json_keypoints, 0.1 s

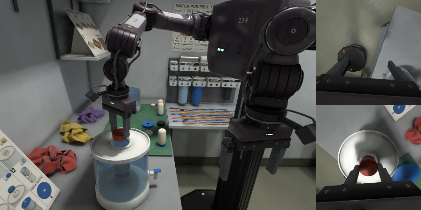R 558 -47 1016, 0 0 -100, 38 -92 0, 50. L 383 300 1047, 0 -1 -100, 94 -33 0, 110. Base. Camera 726 469 1322, -48 -80 -36, -86 50 3
{"right": {"points": [558.5, -46.9, 1136.1, 545.1, -14.6, 1016.1, 571.7, -79.4, 1016.2]}, "left": {"points": [383.5, 300.6, 1167.4, 444.2, 278.3, 1047.2, 321.6, 321.7, 1047.6]}, "base": [0.0, 0.0, 0.000]}

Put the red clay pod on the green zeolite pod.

{"right": {"points": [559.1, -47.9, 1129.4, 547.6, -20.0, 1009.4, 570.5, -75.9, 1009.4]}, "left": {"points": [383.4, 300.2, 1167.5, 444.1, 278.0, 1047.3, 321.6, 321.3, 1047.7]}, "base": [0.1, 0.0, 0.000]}
